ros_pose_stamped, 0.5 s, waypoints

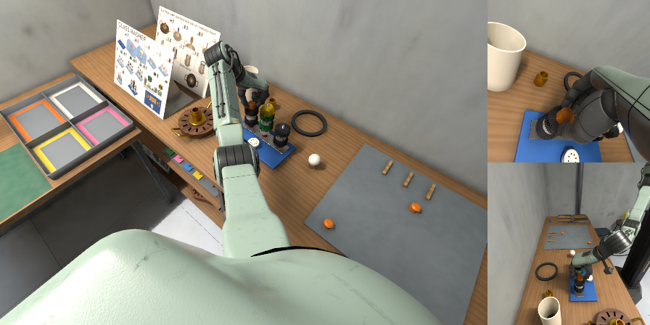R 629 494 156, 0 1 -100, 90 -43 0, 26, tips 17 33 149, 31 78 150, 8 77 150, -13 50 71. Base. Camera 83 48 767, 42 38 -82, 67 -74 0
pose: {position: {x: 0.6287, y: 0.4939, z: 0.1561}, orientation: {x: -0.847, y: -0.532, z: -0.003, w: 0.002}}
gripper: {position: 0.0259}
thumb: {thumb_x: 0.0171, thumb_y: 0.0325, thumb_z: 0.1488}
index: {index_x: 0.0308, index_y: 0.0780, index_z: 0.1495}
middle: {middle_x: 0.0079, middle_y: 0.0770, middle_z: 0.1496}
ring: {ring_x: -0.0133, ring_y: 0.0500, ring_z: 0.0710}
base: {forward: 0.0000, left: 0.0000, turn_left: 0.000}

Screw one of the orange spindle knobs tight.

pose: {position: {x: 0.6287, y: 0.4950, z: 0.1561}, orientation: {x: -0.849, y: -0.529, z: -0.002, w: 0.000}}
gripper: {position: 0.0366}
thumb: {thumb_x: 0.0185, thumb_y: 0.0266, thumb_z: 0.1479}
index: {index_x: 0.0307, index_y: 0.0830, index_z: 0.1498}
middle: {middle_x: 0.0079, middle_y: 0.0834, middle_z: 0.1494}
ring: {ring_x: -0.0132, ring_y: 0.0494, ring_z: 0.0708}
